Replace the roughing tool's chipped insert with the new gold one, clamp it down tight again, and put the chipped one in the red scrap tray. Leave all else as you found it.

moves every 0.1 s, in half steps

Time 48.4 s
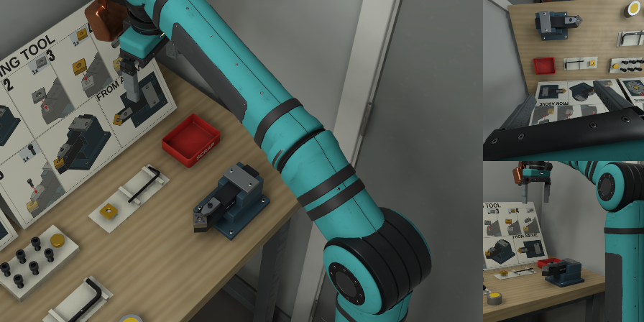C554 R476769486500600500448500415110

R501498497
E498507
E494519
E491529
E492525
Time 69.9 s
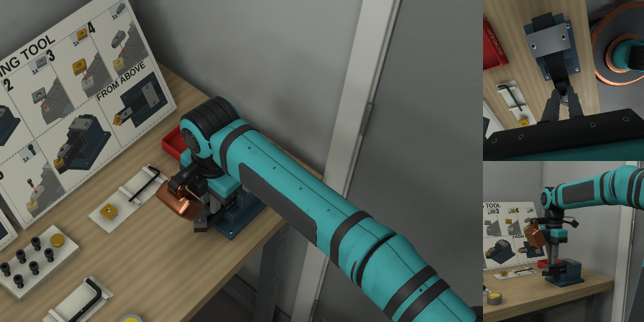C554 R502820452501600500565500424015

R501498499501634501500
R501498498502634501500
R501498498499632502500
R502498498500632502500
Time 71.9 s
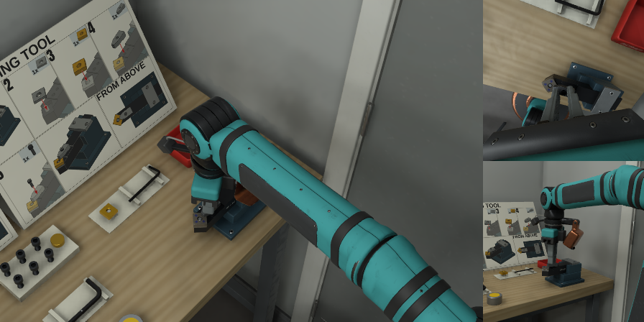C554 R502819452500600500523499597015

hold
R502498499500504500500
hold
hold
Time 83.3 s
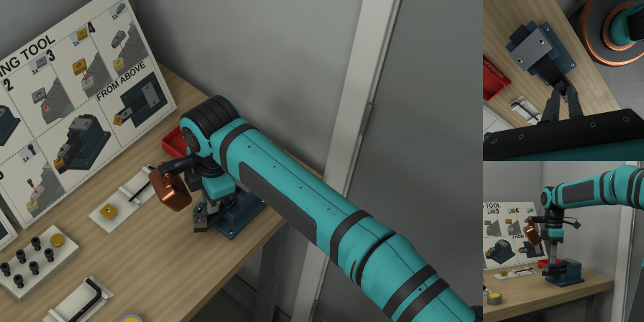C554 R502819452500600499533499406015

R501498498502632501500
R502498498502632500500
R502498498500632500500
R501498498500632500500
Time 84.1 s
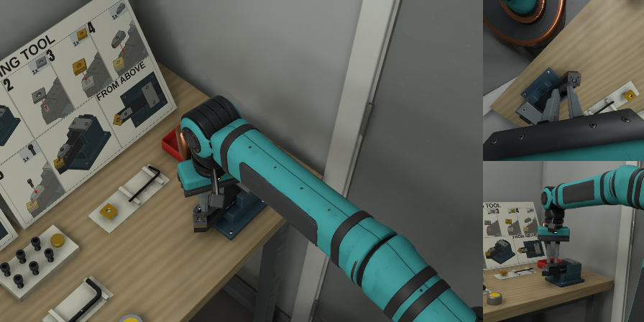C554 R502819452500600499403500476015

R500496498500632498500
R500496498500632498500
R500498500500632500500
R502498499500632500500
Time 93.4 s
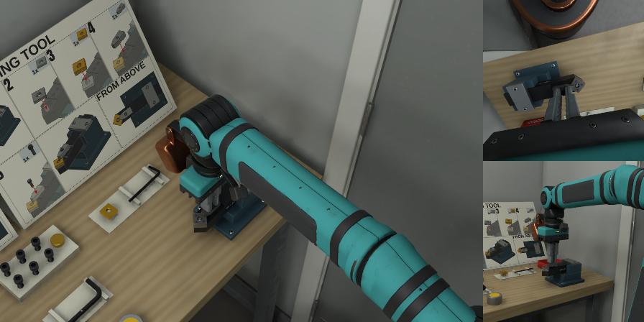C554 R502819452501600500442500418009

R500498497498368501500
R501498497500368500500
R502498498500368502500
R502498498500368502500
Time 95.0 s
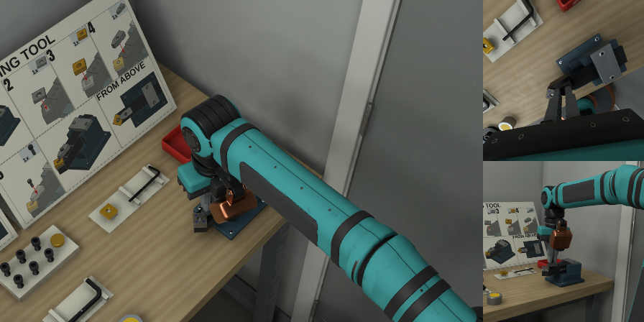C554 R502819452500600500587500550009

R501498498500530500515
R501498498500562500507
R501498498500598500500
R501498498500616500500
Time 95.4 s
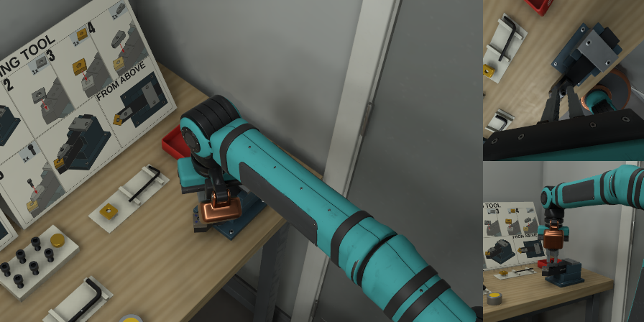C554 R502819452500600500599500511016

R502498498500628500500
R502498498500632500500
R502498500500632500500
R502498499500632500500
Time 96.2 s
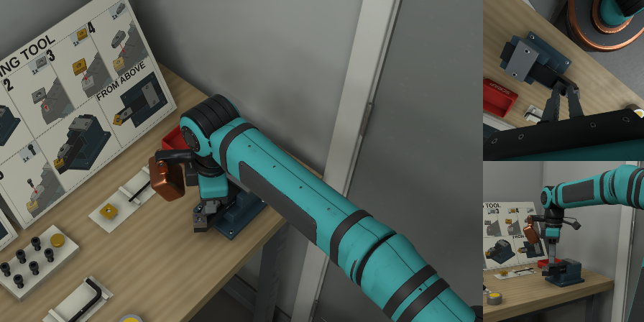C554 R502819452500600499503499400016

R502498498502632500500
R502498498502632500500
R502498499500632500500
R502498499500632500500
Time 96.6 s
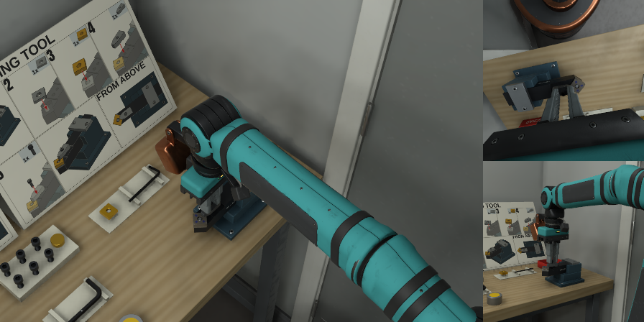C554 R502819452500600500428500430016

R502498499500632500500
R501498498500632500500
R501498498500632500500
R502498501501632498500
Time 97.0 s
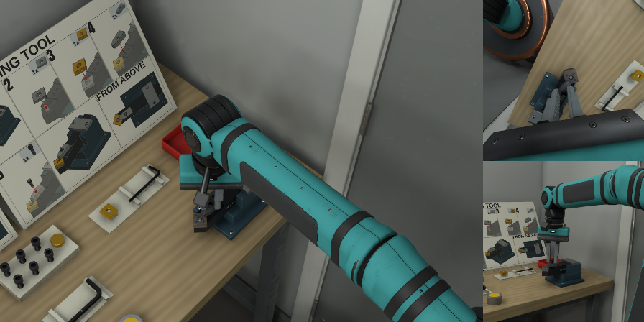C554 R502819452500600499400500506016

R502498500500634498500
R502498500500634498500
R501498497500632500500
R501498497500632500500
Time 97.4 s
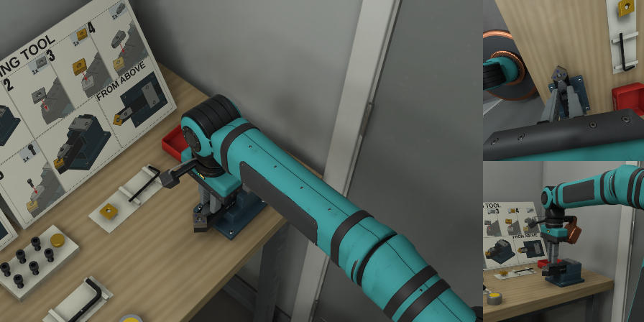C554 R502819452500600499437500578016

R501498499500632500500
R500498500501632498500
R500498500501628498500
R500498498500594500500
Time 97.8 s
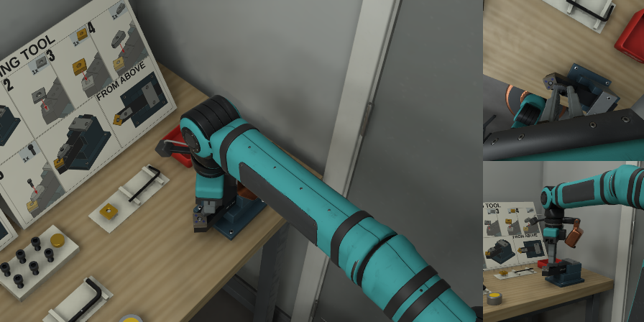C554 R502819452500600500514500599016

R502498498500550500500
hold
hold
hold
R500498500500470500484
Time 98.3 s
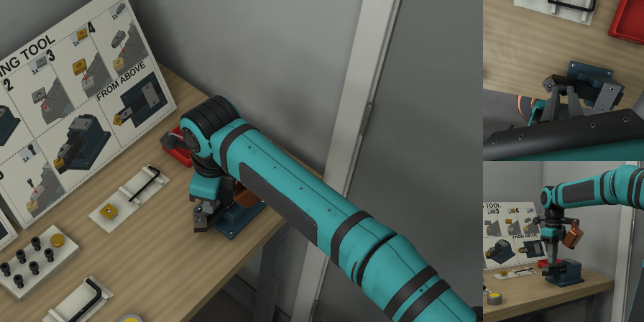C554 R502819452500600500526500596016

R500498500500438500500
R500498498500404500500
R500498498500386502500
R500498498500374502500
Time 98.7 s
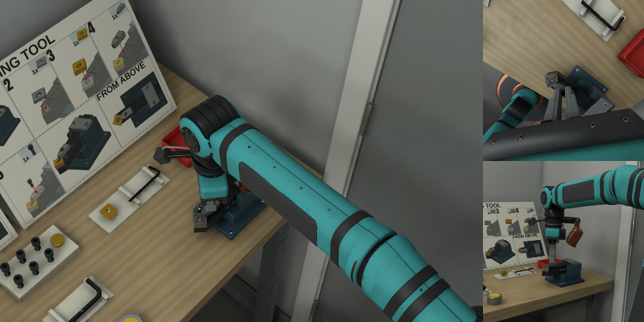C554 R502819452500600500477500597009

R500498498500370502500
R501496498500370500500
R501496498500372500500
R500496500500372500500
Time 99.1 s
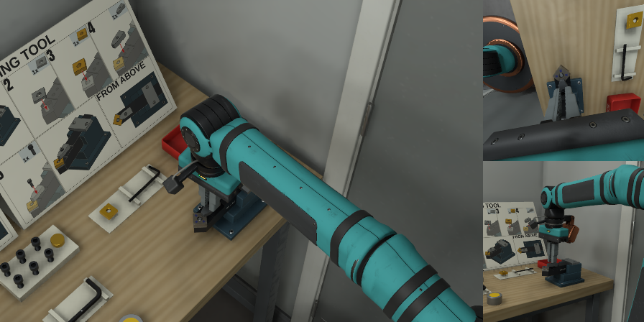C554 R502819452500600500414501550009

R499496498501372502500
R499496498501372502500
R500496498500372502500
R500496498500372502500
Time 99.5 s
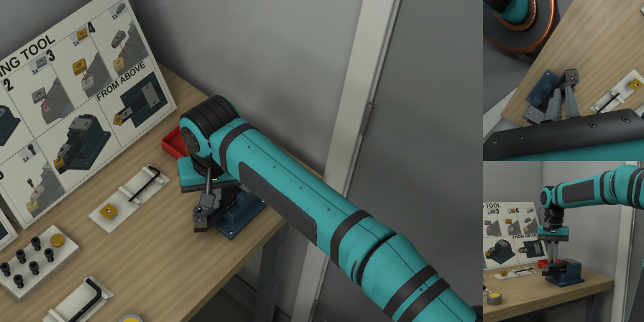C554 R502819452501600500404501473009

R501496498499372502500
R501496498499372502500
R501498498499370502500
R502498499498370501500
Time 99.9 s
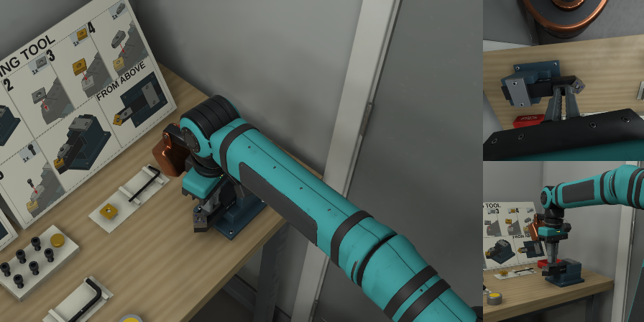C554 R502819452500600500453500412008

R502498499498372501500
R502498499500372500500
R502498500500372500500
R500498498500372500500
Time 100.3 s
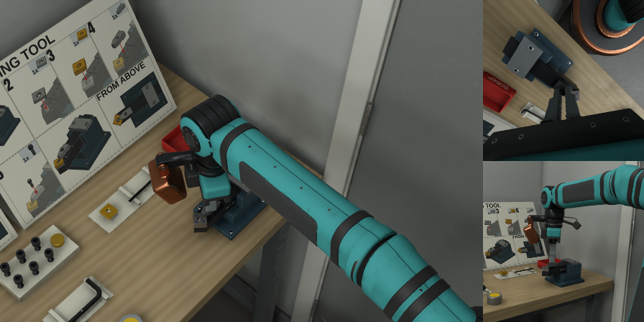C554 R502819452500600500532500405008

R501498498500386500500
R500498500500424500500
hold
hold
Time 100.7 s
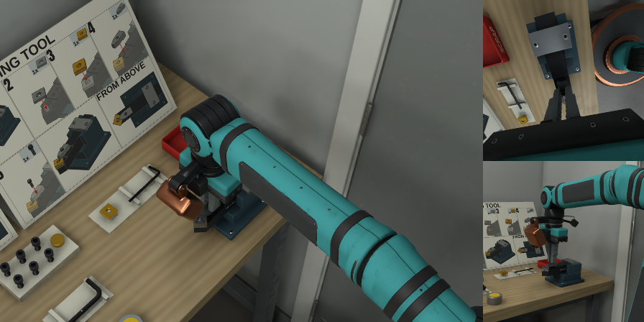C554 R502819452500600500576500435008

hold
R502498499500502500519
hold
hold
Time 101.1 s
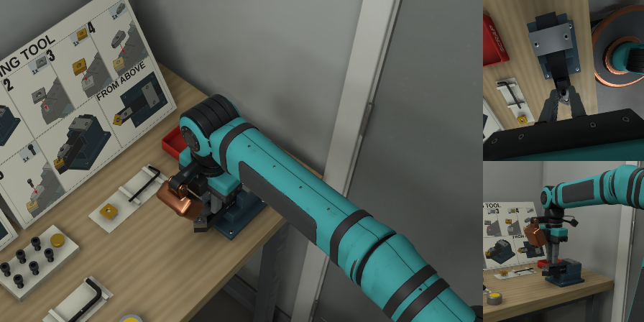C554 R502819452500600499576499435028

hold
R502498499
R502504499
R502512499
R502516499
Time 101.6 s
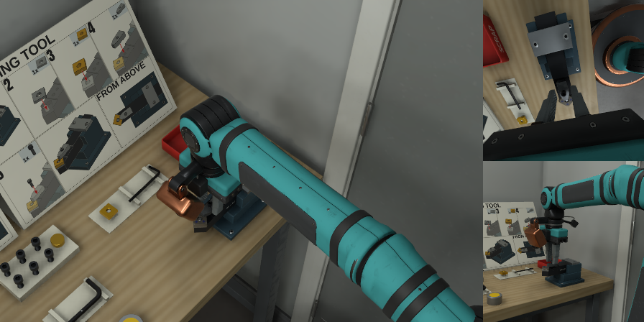C554 R502820452500600500575499434027

R502514499
hold
hold
hold
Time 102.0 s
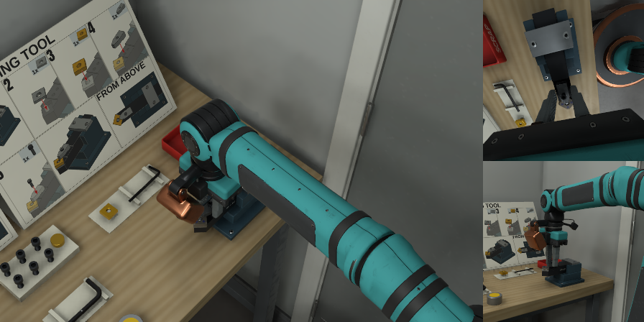C554 R502822452500600500575500434027

R502498499500500500472
hold
hold
hold
hold
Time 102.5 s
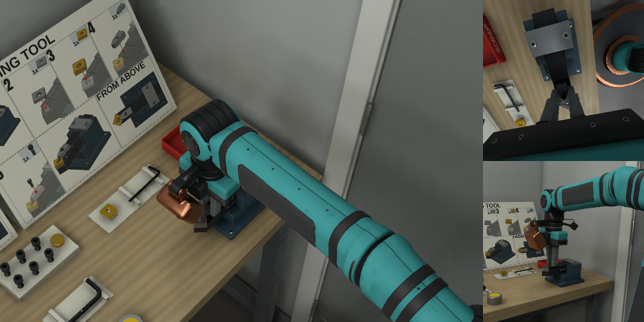C554 R502822452500600500575499434017

R500486497
R497466497
R470460502505500496500
R431468512509500492500
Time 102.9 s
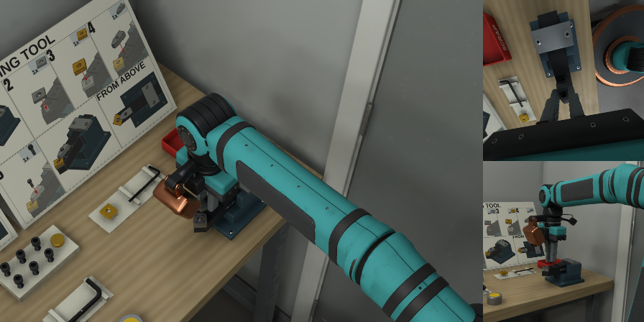C554 R499817452501600501575500434017

R397492519514498488500
R383516518517498486500
R409550511518500487500
R449582505516500488500
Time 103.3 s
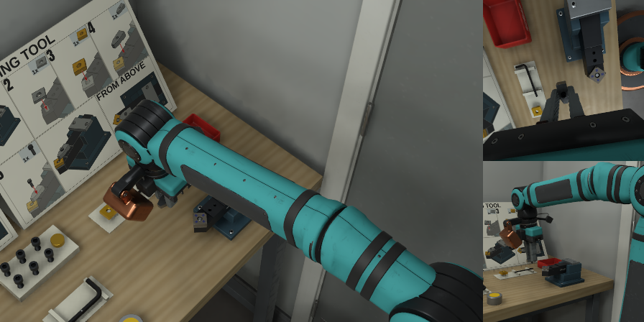C554 R480822456511599511575499434017

R486594502513500491500
R503586500510500494500
R506564500
R503544500
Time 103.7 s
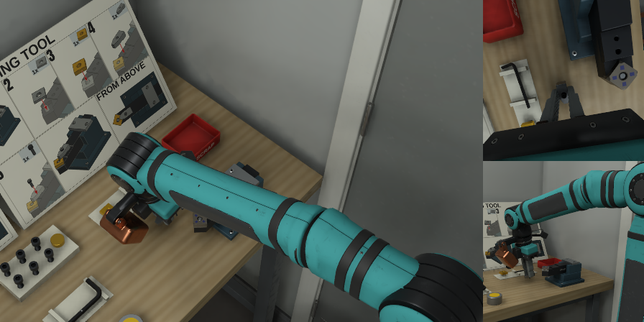C554 R480836456515598516575500434017

R503522500
R502508499
hold
hold
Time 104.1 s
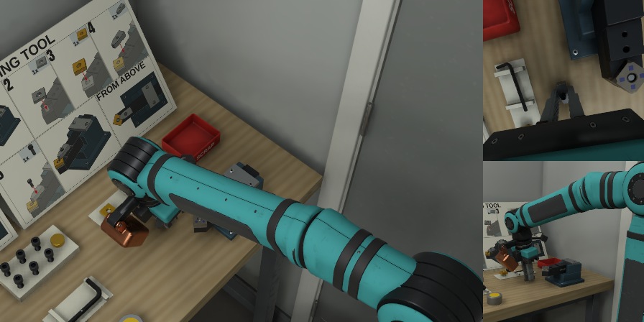C554 R480838456515598516575500434017

R502498499502500499530
hold
hold
hold
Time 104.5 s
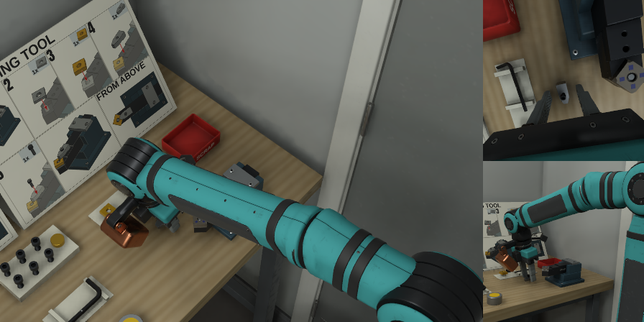C554 R480839456515597517575500434047

R502490499
R497468497498500501500
R498436494495500504500
R506400492489500509500
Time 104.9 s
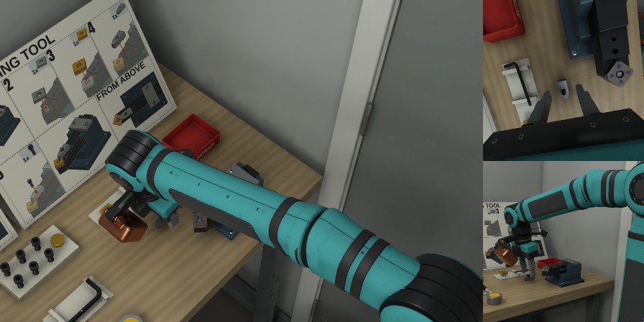C554 R479832455514598515575500434047

R529384485485500516500
R569408469480500520500
R595452454479500518500
R592498454483500514500
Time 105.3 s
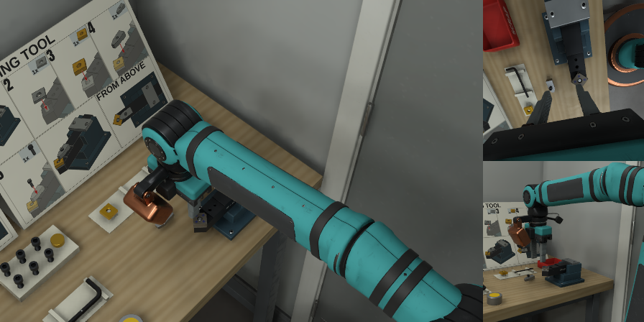C554 R492818450503600504575500434047

R566526466489500509500
R534536484
R512530492
R503516497
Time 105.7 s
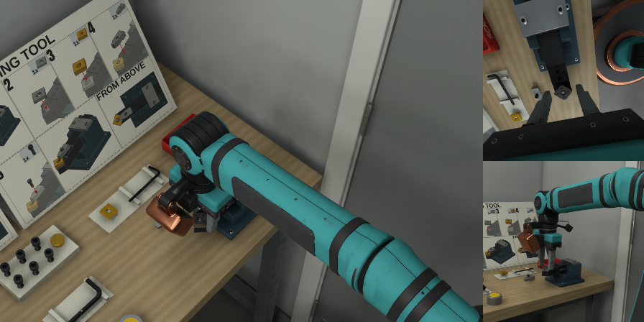C554 R497823447500600500575500434047

hold
hold
hold
R502498499500500500460
R502498499500500500460
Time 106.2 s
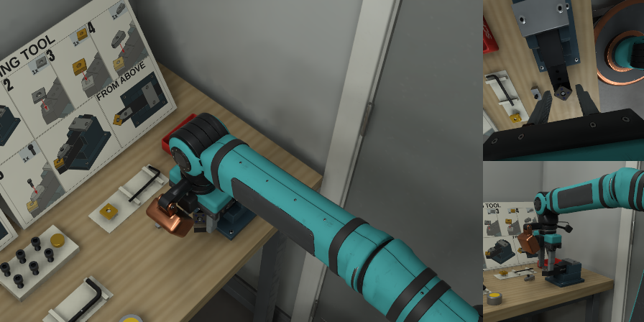C554 R497824447500600500575500434036

R500498500500500500460
R502498499500500500490
R502492499500500500490
R500472500500500500490
R498456515500506500500
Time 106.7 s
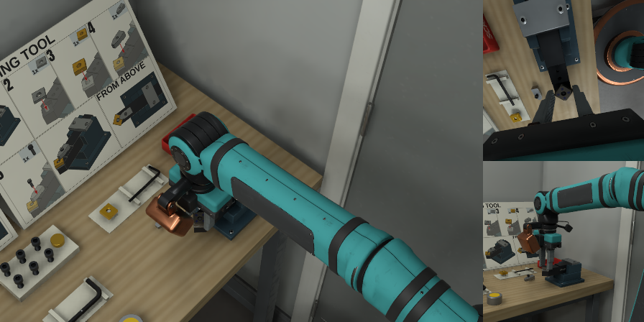C554 R497822447500600500575500434034

R495456558500524500500
R491470601500542500500
R486486635500556500500
R484498647500562500500
